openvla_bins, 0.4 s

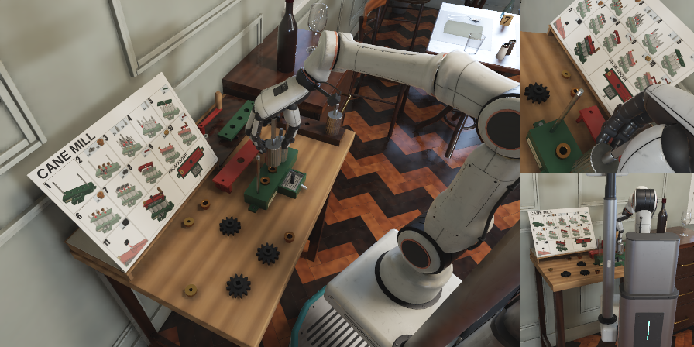R 38 -82 967, 0 69 72, -100 4 -4, 39, tips 22 37 176, 34 97 178, 9 96 178, -14 61 79, -31 60 72. Camera 792, 0 -69 -73

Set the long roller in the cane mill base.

128 131 131 126 120 122 44 128 128 128 128 128 128 128 128 128 128 128 128 128 128 128
